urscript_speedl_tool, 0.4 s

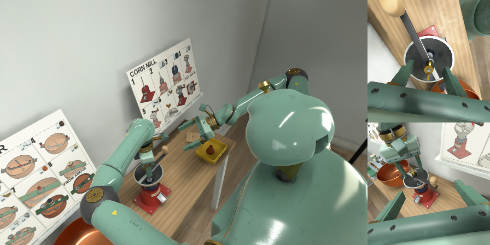R 3 657 652, -87 47 -18, -20 0 98, 109. L -144 729 554, 0 100 0, 30 0 -95, 64. Base. Camera 954, 0 66 75, 100 0 0

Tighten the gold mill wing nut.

speedl(in_tool([0.000, 0.001, -0.001, 0.00, 0.00, 0.00]), a=5) # right
rq_move(3) # right
speedl(in_tool([-0.001, -0.001, -0.055, 0.00, 0.00, 0.00]), a=5) # left
rq_move(87) # left
set_base([0.000, 0.000, 0.000])
